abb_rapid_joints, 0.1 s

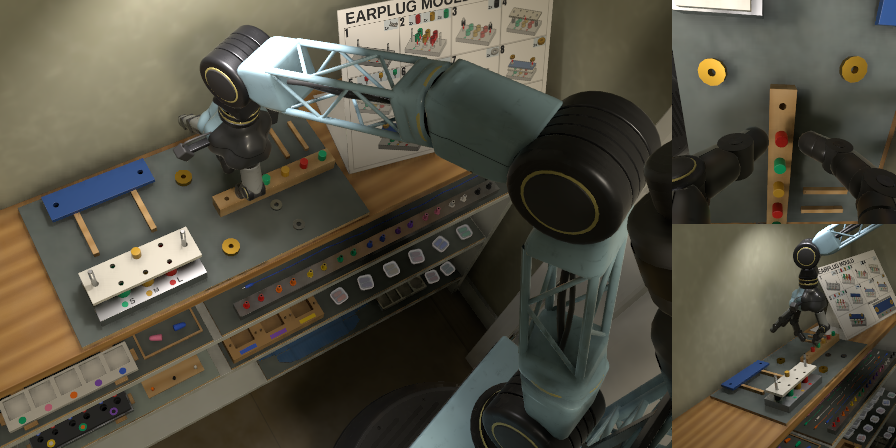R joints 1 14 6 104 -3 59 23, 664 44 99, 5 -1 -100, 96 -29 5, 25, tips 0 -26 176, 30 125 157, 0 23 178, -30 124 157. Torso joints 260. Camera 187 508 1108, 25 -44 -86, -74 -66 12
MoveAbsJ [0.7,14.3,6.2,103.8,-2.8,59.1,23.3], vmax, fine, tool0;
g_MoveTo 25.2;
Set_thumb [0.0,-25.7,176.2];
Set_index [30.3,124.7,156.9];
Set_middle [0.0,22.8,177.5];
Set_ring [-30.3,124.3,157.2];
Set_torso [260.3];

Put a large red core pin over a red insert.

MoveAbsJ [2.0,14.2,5.6,105.5,-2.8,57.5,21.6], vmax, fine, tool0;
g_MoveTo 25.4;
Set_thumb [0.0,-25.6,176.3];
Set_index [30.3,124.3,157.7];
Set_middle [0.0,23.0,177.5];
Set_ring [-30.3,123.9,157.9];
